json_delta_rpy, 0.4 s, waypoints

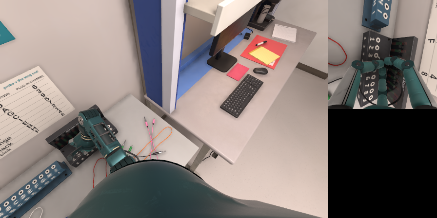R 453 340 1003, 22 62 -76, 87 22 43, 4, tips 0 -4 146, 12 7 151, -11 7 151. Base. Camera 100 -14 1728, 55 -11 -83, -20 -98 0

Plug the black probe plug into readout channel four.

{"arm": {"position": {"x": 18.1, "y": -2.2, "z": -5.0}, "rotation": {"roll": -8.0, "pitch": -15.1, "yaw": 17.5}, "grip": 0.00, "thumb": {"thumb_x": 0.0, "thumb_y": 0.9, "thumb_z": -0.3}, "index": {"index_x": -14.9, "index_y": -8.3, "index_z": -9.2}, "middle": {"middle_x": 14.9, "middle_y": -8.4, "middle_z": -9.2}}, "base": {"forward": 0.1, "left": 0.0, "turn_left": 0.0}}
